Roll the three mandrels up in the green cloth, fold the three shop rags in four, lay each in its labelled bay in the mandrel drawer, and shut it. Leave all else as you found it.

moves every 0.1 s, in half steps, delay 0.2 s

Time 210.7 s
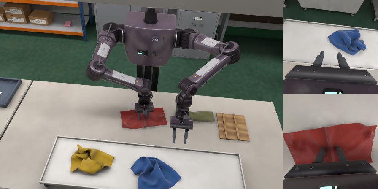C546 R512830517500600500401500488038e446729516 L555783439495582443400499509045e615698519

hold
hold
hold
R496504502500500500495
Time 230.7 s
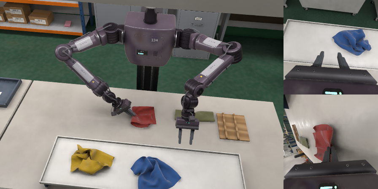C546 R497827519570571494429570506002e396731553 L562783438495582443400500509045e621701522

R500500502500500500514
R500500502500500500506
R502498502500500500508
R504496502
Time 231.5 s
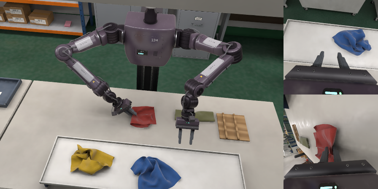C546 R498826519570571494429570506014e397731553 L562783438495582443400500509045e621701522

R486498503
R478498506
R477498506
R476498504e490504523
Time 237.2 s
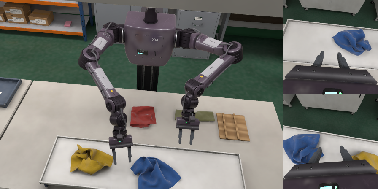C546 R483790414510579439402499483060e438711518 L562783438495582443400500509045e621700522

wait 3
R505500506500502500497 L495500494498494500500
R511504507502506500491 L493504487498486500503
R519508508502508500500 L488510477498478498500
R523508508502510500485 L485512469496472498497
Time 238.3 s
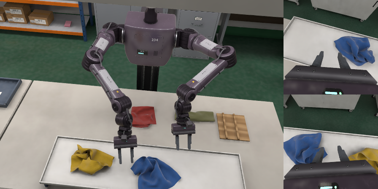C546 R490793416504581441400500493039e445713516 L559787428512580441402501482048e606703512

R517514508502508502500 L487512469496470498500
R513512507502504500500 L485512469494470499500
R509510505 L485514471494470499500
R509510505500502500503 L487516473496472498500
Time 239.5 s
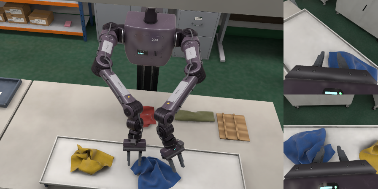C546 R498803418500582443400500500037e455720514 L553800409535577446416500445042e569720503

R505512506 L498518484
R505508506 L499512492498500500506
L500504500
hold
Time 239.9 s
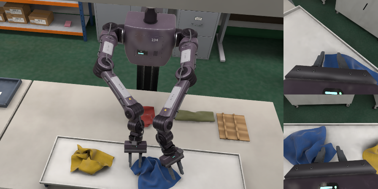C546 R499806418500582443400500500037e457722514 L552805403535577447416500445042e560728504

hold
hold
hold
hold
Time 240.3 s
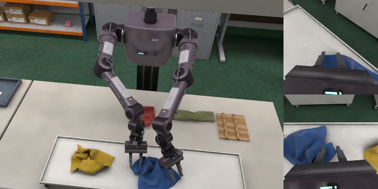C546 R500806418500582443400500500037e457722514 L552806403535577446416500445038e559728505

hold
R498502504 L501500508
R498506504500500500503 L501504510
R498512502500500500503 L499510512
R498514502500500500497 L501512510
R498516504 L501514510
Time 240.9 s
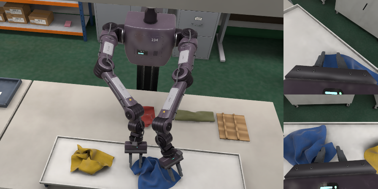C546 R499808418500582443400500500037e457723514 L552808403535577446416500445038e559729505

R498516502498500500493 L501514512
R498516502 L501512514
R496514502 L501512512
R498512502500500500497 L501510512
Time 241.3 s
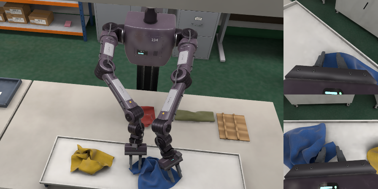C546 R499812417500582442400500500033e458725514 L552811404535577446416500445038e558732505

R498510504 L501506512
R498510504 L501504510
hold
hold
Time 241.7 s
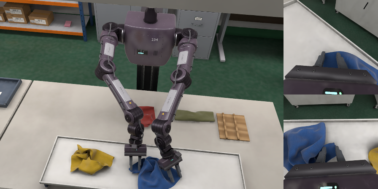C546 R499813417500581442400500500030e459726514 L552813404535576446416500445037e557733506

hold
R498510504502500502497 L501504508500500500495
hold
hold
R498510504502500502509 L503504506502500502505
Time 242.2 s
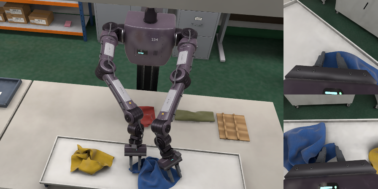C546 R499813417500581442400500500030e459726514 L552813405536576445416500445038e557733506

hold
hold
R498508504502500502497 L499504506500500500496
L498502504
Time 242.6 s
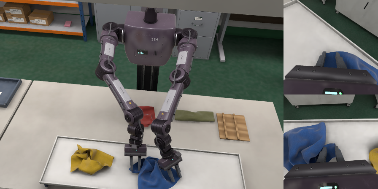C546 R499813417500581442400501500029e459727514 L552813405536576446416500445033e556734506

R501508506502498502492 L496502504500502502495
R503508506 L496502504
R502510504502500502490 L498502502500500502496
R500508504502500502497 L496502504
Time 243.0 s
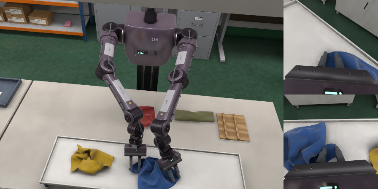C546 R500813417501582442400501500021e459726514 L551813404535576446416500446024e555734507

R501508506500500502495 L497502506500500500495
L499504506
R503508506502500502496 L499504506502500500496
R505508506e520506500 L499504506e510500495
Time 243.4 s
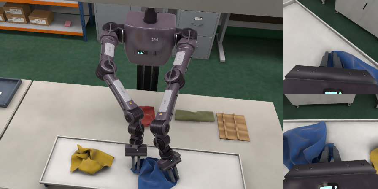C546 R500813417500581442400500500014e459727514 L550813403535576445416500445016e549737509

R505508506502500502497 L497504506502500502497
R504508504 L505504506
R503508506502500500497 L501504508500500500497
R505508506 L499504506
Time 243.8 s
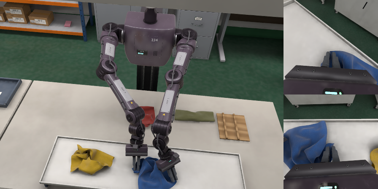C546 R501813417500581442400500500008e461726514 L549813403535576446416500445008e550737508

L497504506
R506508503 L499504506
L499504506
R505508506502500500490
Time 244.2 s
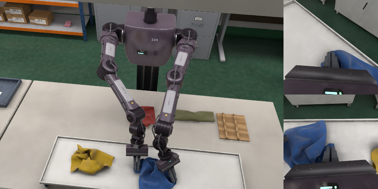C546 R501813417500581442400500500004e461726514 L549813402536576446416500445003e550737509

hold
hold
R501496506 L499490508
R499484506 L497478508500502502500
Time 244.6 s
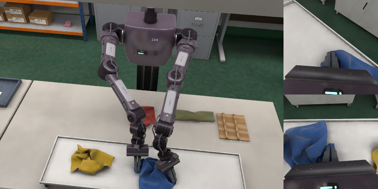C546 R502813417500582442400500500004e462726514 L549813402536576446416500445003e550737509

R496474502 L497466508500504502500e498486498
R499466506 L501460514e515476490
R499464506 L504464520
R499468506 L510468519
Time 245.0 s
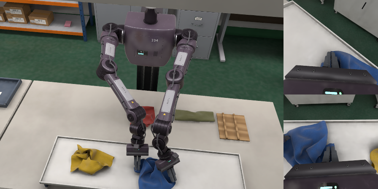C546 R502808417500582443400500500004e460723514 L547807402534576445415500447003e551733507

R501462506 L508456515500502500500
R499450506 L504444516
R497442510 L504438520500504500500
R497440514 L503442526502504500500
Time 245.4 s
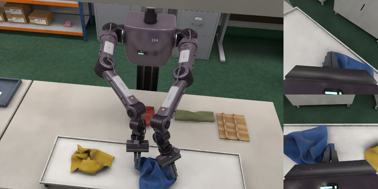C546 R502801418500582443400500500004e457718514 L549800404534576445415500447003e564722503

R498442516 L503444530502506500500
R496446519 L501448530502508502500
R498448522500502500500 L503448532502508502500
R499448526 L506448536502508500500
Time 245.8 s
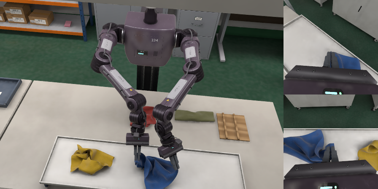C546 R501787421500582443400500500004e452710515 L549786409531577444412500452003e575712503

R499448528 L506448538502508500500
R497446526500502500500 L506450538502508500500
R497448526 L504450538502508500500e531468513
R497448528 L504450538502508502500e529466513
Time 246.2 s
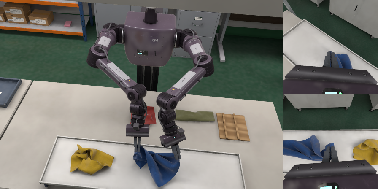C546 R501776426499582442400500502004e448704516 L551774417527578443410500457003e586704505

R497450530500502500500 L502450538502508502500e526462518
R497452534e495472511 L502454540502508500500e520454520
R498454538 L504456544502508500500e518450522
R500454538500502502500 L505454546502506500500e520452524
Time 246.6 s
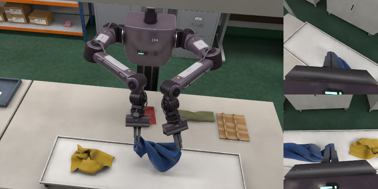C546 R501765432498582442400500503004e445697519 L551764425523578442407500463003e593695509

R500458540 L505458548502506500500e517456526
R500460542502502500500 L503462550502504502500e513458527
R499462546502504500500 L503464552504502502500e513460529
R501462548e494466517 L503464556504504500500e511460531
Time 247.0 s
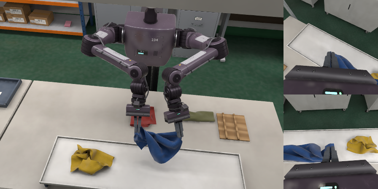C546 R501755441497582443400499504004e442691522 L552755435519579442405499468003e598684516

R501466548500502500500e499452526 L503466556502504500500e511460533
R501466548e501444530 L503466554502504500500e513470531
R501466550500502500500e503446534 L503466554502504500500e511470531
R499468550e504446536 L503464552502502502500e511466535
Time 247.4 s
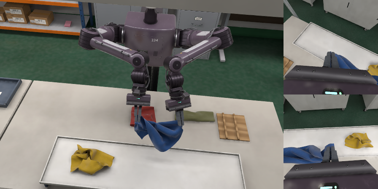C546 R501748451496582443400500506004e441681528 L553747446518580443404500471003e602675524

R499468552500502500500e506446540 L503464552504504502500e508464539
R499466550500504500500e506454538 L501464552e506466540
R500470542e503472526 L500470544502502500500e507480529
R499478530e502480520 L501478532502502500500
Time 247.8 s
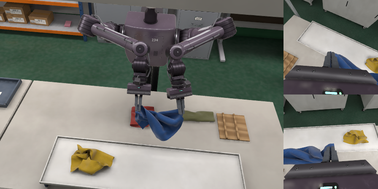C546 R501740462495581442400500508004e441669537 L554740458515581444404500473003e605667533

R500488516e503488512 L502488518
hold
hold
hold
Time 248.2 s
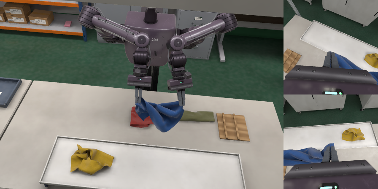C546 R501737466495582443400499508004e441666540 L555737462515582444403500474003e607666536

R498498504
hold
hold
hold
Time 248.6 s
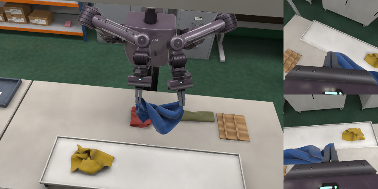C546 R501738466495582443400499508004e441666540 L555737462515582445403500474003e607666536

hold
hold
hold
hold
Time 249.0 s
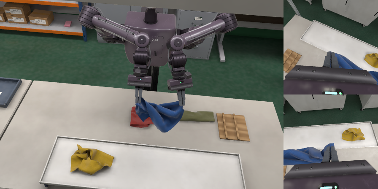C546 R501737466495582443400499508004e441666540 L555737462515582445403500474003e607666536

hold
hold
hold
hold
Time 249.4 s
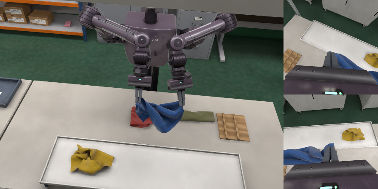C546 R501737466495582443400499508004e441666540 L555737462515582445403500474003e607666536

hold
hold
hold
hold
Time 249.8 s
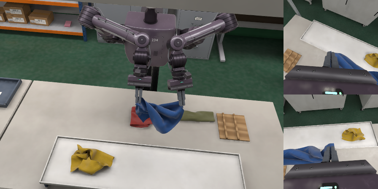C546 R501737466495582443400499508004e441666540 L555737462515582445403500474003e607666536

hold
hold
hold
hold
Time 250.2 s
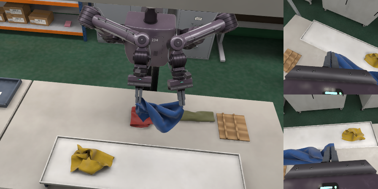C546 R501737466495582443400499508004e441666540 L555737462515582445403500474003e607666536

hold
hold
R492498505 L498498504
R487498507 L496500504
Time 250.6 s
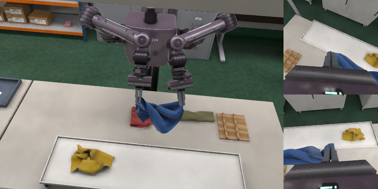C546 R501737466495582443400499508004e441666540 L555737462515582445403500474003e607666536

R479498508 L495498507500498500500
R473500509 L495498507500496500500
R471500509 L497498506500496500500
R471498511 L497498506500496500500e484490502
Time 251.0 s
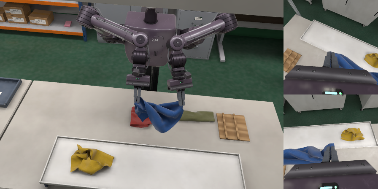C546 R497737467495582442400499508004e437666541 L554737463516582445404500472003e606666536

R473496511 L497498508500496500500e480484506
R473498509 L497498508500496500500e482486506
R473498509 L497500508500496500500
R473498509 L497498506500496500500
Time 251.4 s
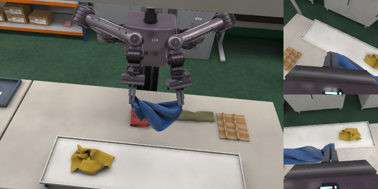C546 R492737468495582443400500508004e432667544 L553737463517582445405500470003e603663538

R471500507 L497498506500496500500
R473500507 L497498506
R479498508 L497498506500498500500
R485498508 L499498506
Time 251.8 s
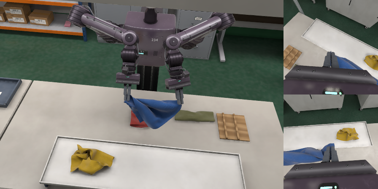C546 R486737469495582443400500508004e426668546 L553737464519582446406500467003e602662538

R492498505 L500500504500498500500
hold
hold
hold
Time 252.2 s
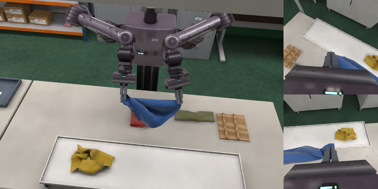C546 R483737470495582443400500508004e424669547 L552737465519582446406500466003e601662537

hold
hold
L500498504
hold
